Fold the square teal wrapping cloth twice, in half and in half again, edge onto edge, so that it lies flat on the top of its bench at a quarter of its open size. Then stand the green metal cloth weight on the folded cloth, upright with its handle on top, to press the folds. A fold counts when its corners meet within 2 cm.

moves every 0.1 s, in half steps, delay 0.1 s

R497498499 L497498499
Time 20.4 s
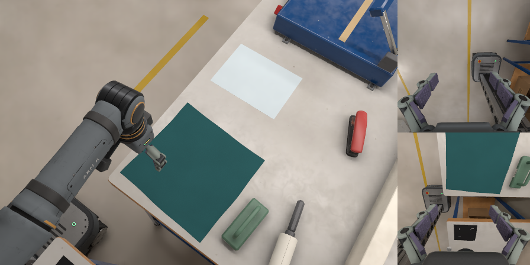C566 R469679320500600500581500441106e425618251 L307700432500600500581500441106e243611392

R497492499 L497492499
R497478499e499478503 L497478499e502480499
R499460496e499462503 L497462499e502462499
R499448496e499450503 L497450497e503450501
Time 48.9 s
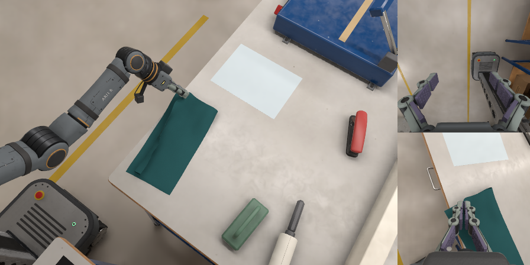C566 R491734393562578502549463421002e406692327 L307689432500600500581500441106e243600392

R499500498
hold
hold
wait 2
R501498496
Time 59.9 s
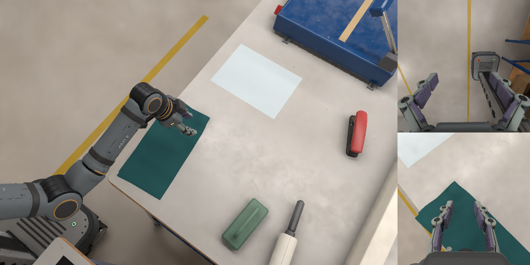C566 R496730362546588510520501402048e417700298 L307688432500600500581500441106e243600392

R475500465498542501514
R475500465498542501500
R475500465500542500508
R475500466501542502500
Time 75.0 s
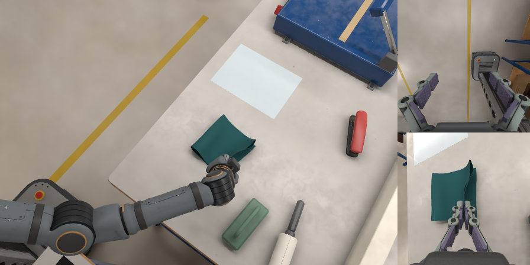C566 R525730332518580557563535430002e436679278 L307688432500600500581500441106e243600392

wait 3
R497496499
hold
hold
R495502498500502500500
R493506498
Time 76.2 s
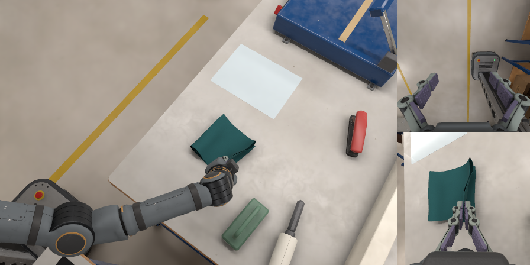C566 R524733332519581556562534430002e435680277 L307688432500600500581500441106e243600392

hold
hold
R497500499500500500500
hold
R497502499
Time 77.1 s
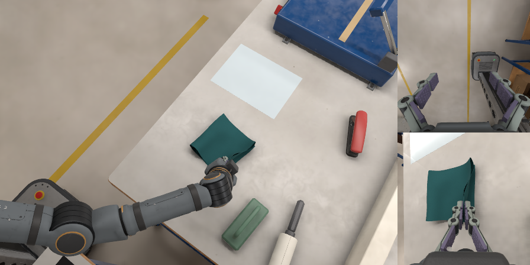C566 R524733332519581556562534430002e435680277 L307688432500600500581500441106e243600392

R478442516
R470438523
R466442529
R462458535
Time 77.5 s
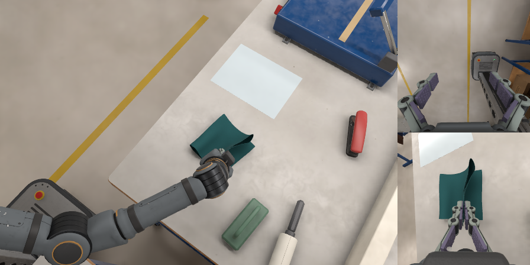C566 R520723335520581556562534429002e434681272 L307688432500600500581500441106e243600392

R462474535
R468496529
R477510519
hold
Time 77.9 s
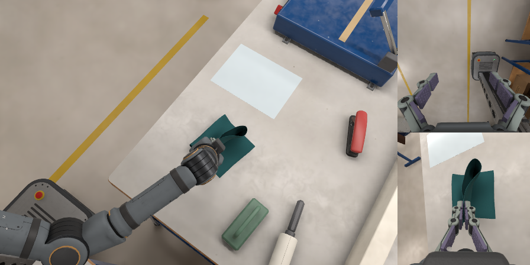C566 R514720341519581556562534429002e433682269 L307688432500600500581500441106e243600392

R494504502
hold
hold
hold
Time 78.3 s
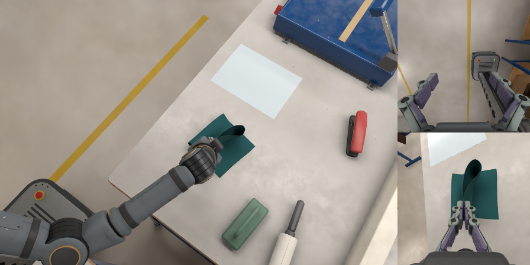C566 R513721342519580556562534430002e432683269 L307688432500600500581500441106e243600392

hold
hold
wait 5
R506496492
R515496482
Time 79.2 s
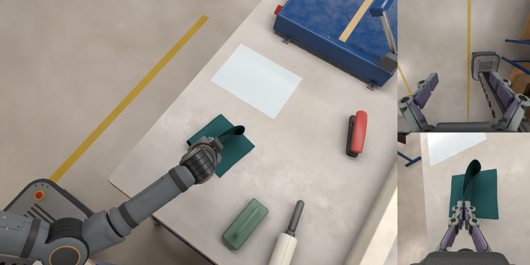C566 R513721342519580556562534430002e432683269 L307688432500600500581500441106e243600392

R521504471
R525516468
R523526468
R520532474497500499500
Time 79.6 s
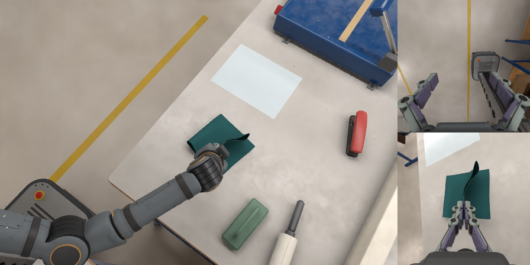C566 R518723337519580556562535430002e433681270 L307688432500600500581500441106e243600392

R515532478
R513532483
R508528487
R505524490
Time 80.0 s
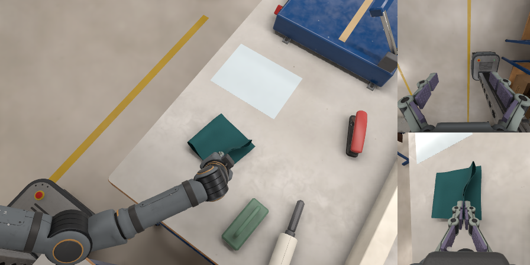C566 R521730334519581556563534430002e434681273 L307688432500600500581500441106e243600392

R502518493
R501512496
hold
hold
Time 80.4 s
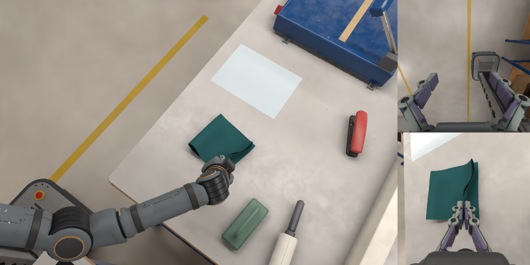C566 R522733332519581556563534430002e434682275 L307688432500600500581500441106e243600392

hold
hold
R499500498
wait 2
R497500497
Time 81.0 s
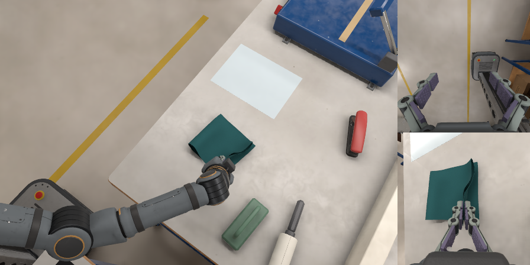C566 R522733332519581556563534430002e434682275 L307688432500600500581500441106e243600392

hold
hold
hold
R499500498500500500513
hold
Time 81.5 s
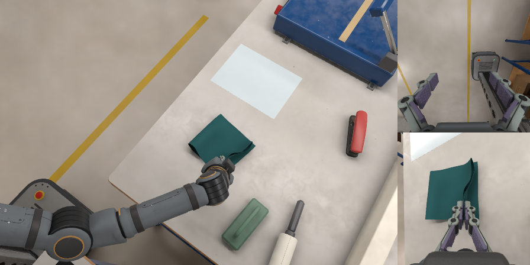C566 R522734332519581556563534430002e434682275 L307688432500600500581500441106e243600392

hold
hold
hold
hold
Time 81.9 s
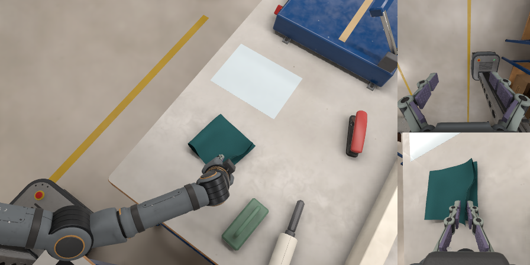C566 R522734332519581556562534430015e434682275 L307688432500600500581500441106e243600392

hold
R501496496499500498500
R505496490499500496500
R511494483495500493500
R515494478490500491500
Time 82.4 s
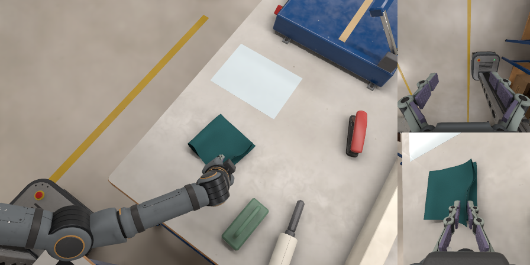C566 R523734332520581555563533430015e434681275 L307688432500600500581500441106e243600392

R520490474487500488500
R523484470485500486500
R521474471485500486500
R520466474485500486500
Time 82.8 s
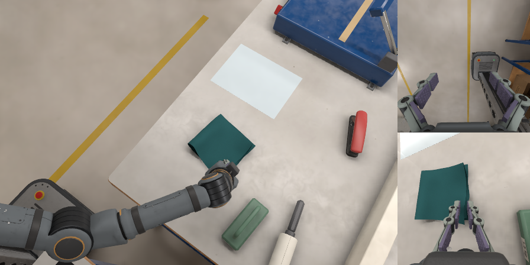C566 R527733327525583549565523428015e435680275 L307688432500600500581500441106e243600392

R514456480484502485500
R510452486485502486500
R502466493490500491500
R501482496
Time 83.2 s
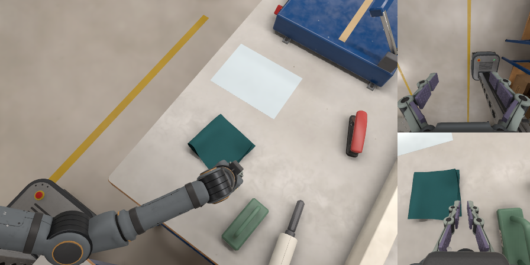C566 R530726323533585540566510425015e435679272 L307688432500600500581500441106e243600392

R497494499499500498500
hold
R497498499
R498494494500500500511
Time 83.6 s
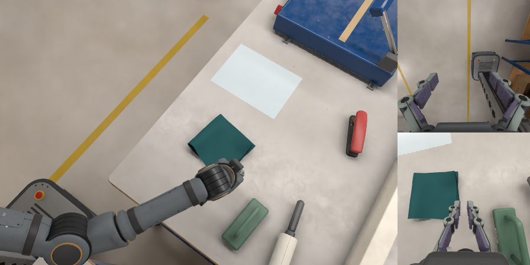C566 R531724323535585539566507425015e435679271 L307688432500600500581500441106e243600392

R500478470496498499500
R502460442489496498523
R505452420486494497500
R507456413485494495522
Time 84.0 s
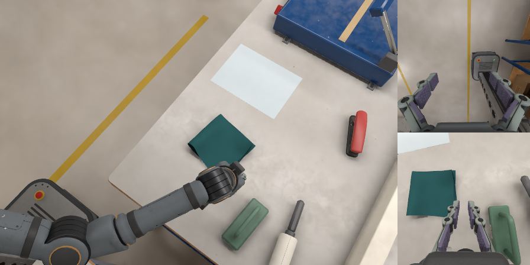C566 R531721318535586537567504426025e435677268 L307688432500600500581500441106e243600392

R507468408486494497500
R509480406486494497500
R509494406486494497500
R507506413486494497500
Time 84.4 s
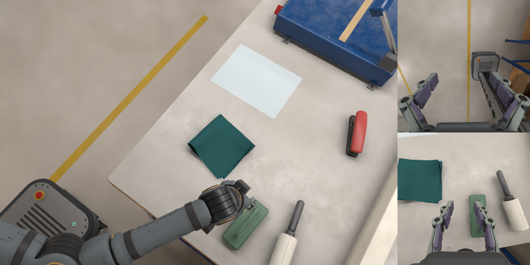C566 R533714301536588530570496429046e436670259 L307688432500600500581500441106e243600392

R505520430488494496500
R501528451490496497500
R499522475493498498500
R497508491
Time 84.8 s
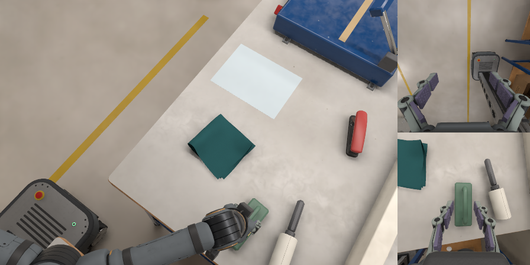C566 R535718287537590524572488432046e435667254 L307688432500600500581500441106e243600392

hold
hold
hold
hold
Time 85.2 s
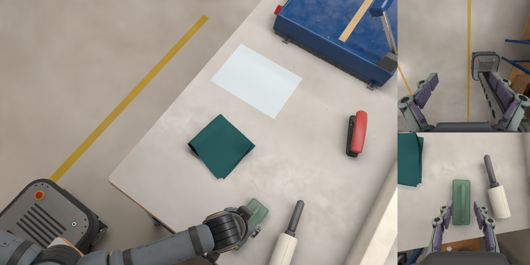C566 R535719287537590523573488432046e435668254 L307688432500600500581500441106e243600392

hold
hold
R496496501
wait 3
R501514502502500499497
R504530505502500499490
R507540508
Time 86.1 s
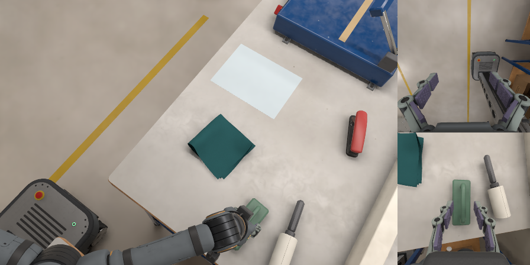C566 R535720287537590523573488432046e435668255 L307688432500600500581500441106e243600392

R507534508
R504522505
hold
hold
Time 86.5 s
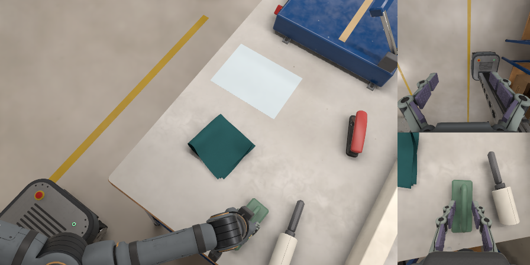C566 R537727288537590524573489432036e435672261 L307688432500600500581500441106e243600392

R495496498499500498464
hold
R496496499500500500500
R498496501
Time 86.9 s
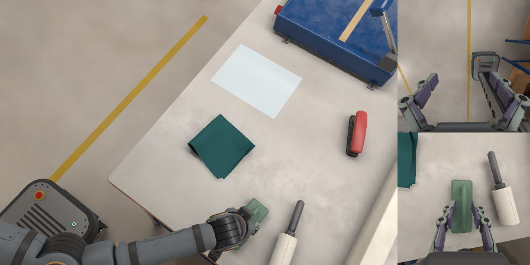C566 R537727288537590524572488432034e435672260 L307688432500600500581500441106e243600392

hold
hold
hold
hold
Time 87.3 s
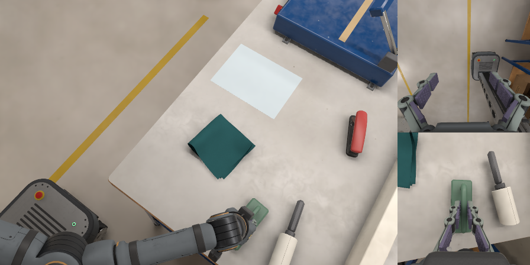C566 R537727288537590524573488432013e435672261 L307688432500600500581500441106e243600392

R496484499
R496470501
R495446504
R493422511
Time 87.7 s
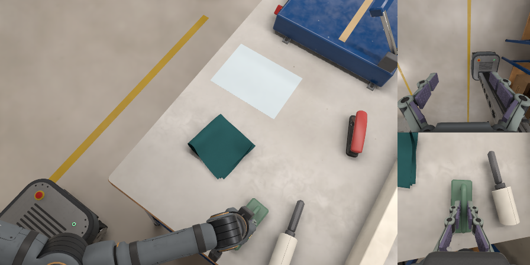C566 R537727288536590523573488432013e435672260 L308688432500600500581500441106e243600392

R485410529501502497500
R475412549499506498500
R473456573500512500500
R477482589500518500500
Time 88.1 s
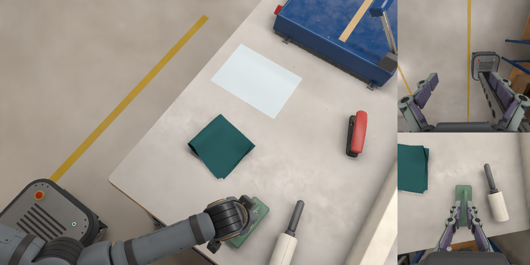C566 R535712293538590523571488431006e436668258 L307688432500600500581500441106e243600392

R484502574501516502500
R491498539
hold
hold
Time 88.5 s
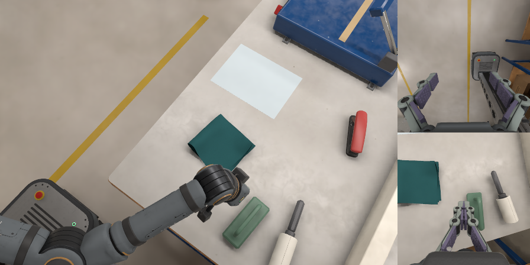C566 R532710306539590519565488425000e436672263 L308689432499600500581500441106e244599392

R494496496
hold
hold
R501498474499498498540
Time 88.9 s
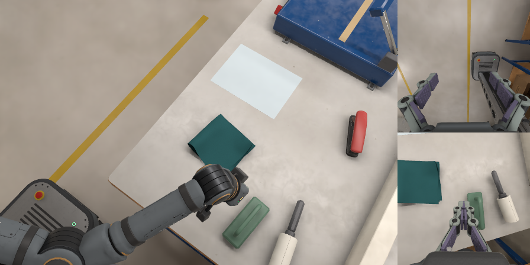C566 R532710306539590519565488425000e436672263 L307688432500600500581500441106e243600392

R504498446499496498540
R507496425499494496540
R507498423499494496540
R505512432499494496540
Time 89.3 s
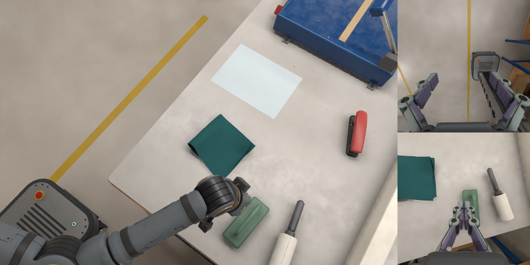C566 R533710297540590520567486427010e435667255 L307688432500600500581500441106e243600392

R506528445499494498530
R506548470499494498500
R509560490497494499500
R512564504497494497500
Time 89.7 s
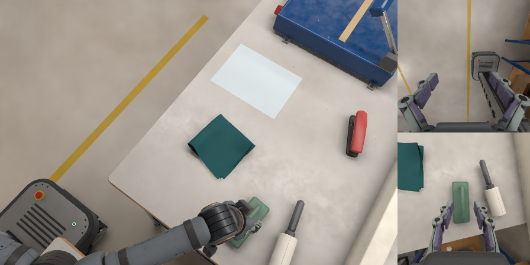C566 R535715288540589521569485429046e434666252 L307688432500600500581500441106e243600392

R513560508
R512550510499496496500
R510538509
R504520505499498496500
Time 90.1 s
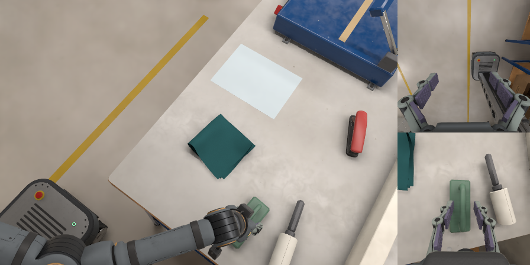C566 R538727289541589521571484432046e435673260 L307688432500600500581500441106e243600392

R501506502
hold
R496498499500500500500
hold
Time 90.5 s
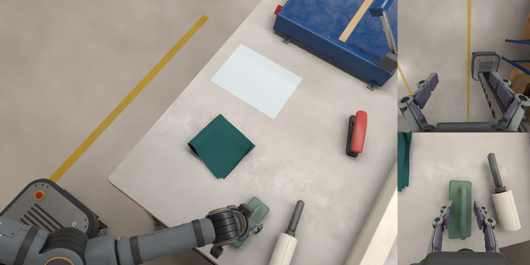C566 R539730290542588521572482433046e435674263 L307688432500600500581500441106e243600392

R496496501500500500460
R498496501500500500460
R498496501500500500460
R497496499500500500460
hold
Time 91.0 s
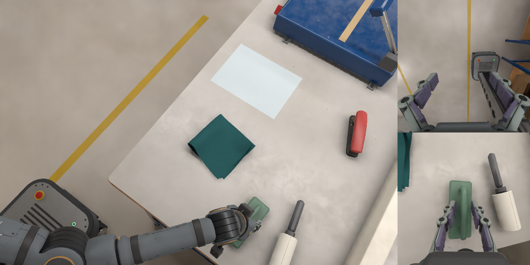C566 R539730290541589521572483433028e435674263 L307688432500600500581500441106e243600392

hold
hold
hold
hold
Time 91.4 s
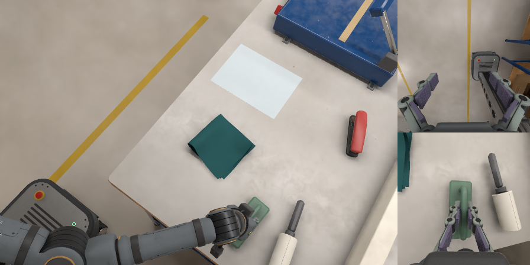C566 R539730290541589521572483433012e435674263 L307688432500600500581500441106e243600392

hold
R495492498
R495488498
R495482498
R495474498
R496464499
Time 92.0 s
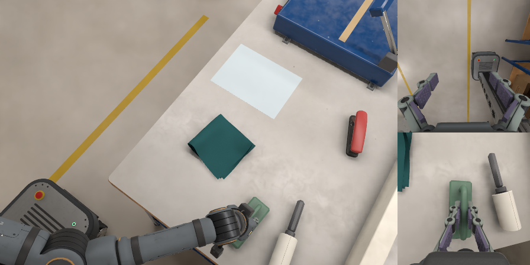C566 R539730290541589521572483433012e435674262 L308688432500600500581500441106e243600392

R496456501
R494456500
R490458497
hold
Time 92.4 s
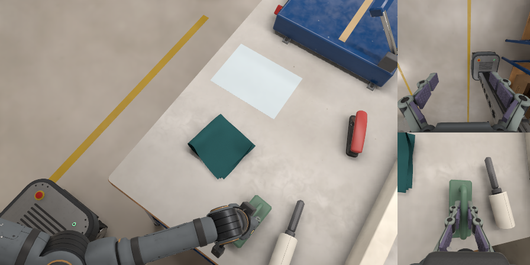C566 R539726290541589521572483433012e435673261 L308688432500600500581500441106e243600392

hold
hold
R494486500
R492484503
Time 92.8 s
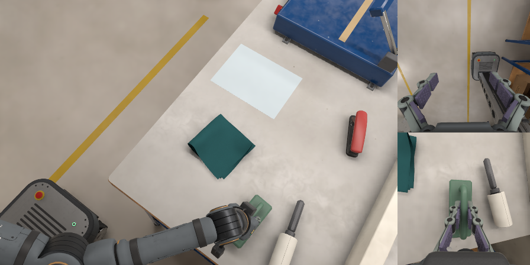C566 R539724290541589521572483433012e435672260 L308688432500600500581500441106e243600392

R488474513
R483466525499502498500
R481458541499506498500
R477456553502510499500
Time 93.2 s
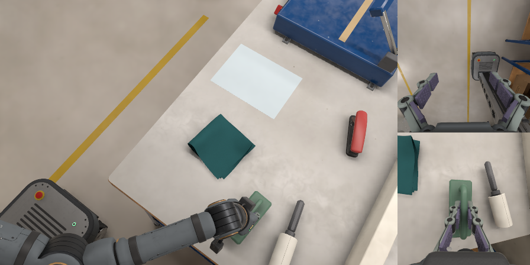C566 R538722293541589520571482432012e435672260 L308688432500600500581500441106e243600392

R474458569502514499500
R470462581502516499500
R467470591502518499500
R466478595502518499500
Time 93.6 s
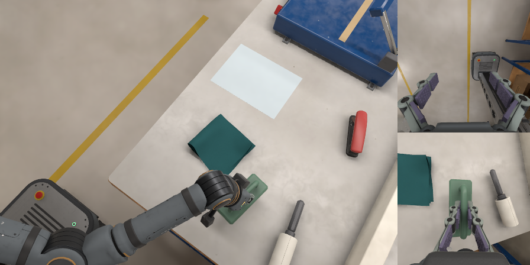C566 R534717306543589516564482425012e435674263 L308688432500600500581500441106e243600392

R466484595502518499500
R467484597502518499500
R467484597502518499500
R466484595502518499500
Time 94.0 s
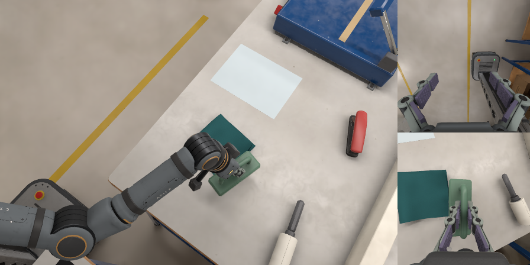C566 R530716324544589510554482418012e435681275 L308688432499600500581500441106e243600392

R465486593501516497500
R467488591501516497500
R470492583501514497500
R472496571502510499500
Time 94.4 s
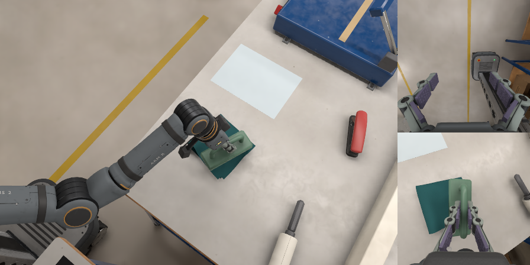C566 R525716341546589505544482412012e433684292 L308688432499600500581500441106e243600392

R476498557
R479498543
R485494524
R489490510
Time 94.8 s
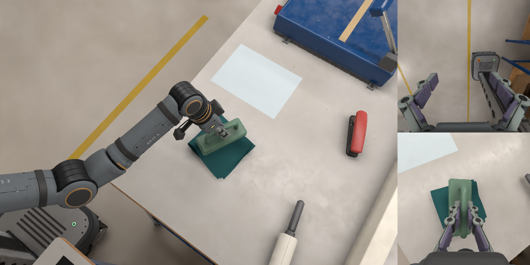C566 R522719352546589504541483411012e430684303 L308688432500600500581500441106e243600392

hold
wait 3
R492484496
hold
hold
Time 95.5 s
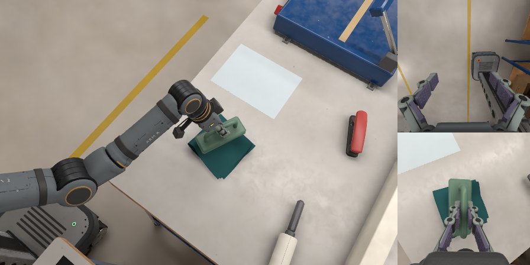C566 R521719353546589504542483411012e430684303 L308688432500600500581500441106e243600392

hold
R493496498
R493506498
R491514499
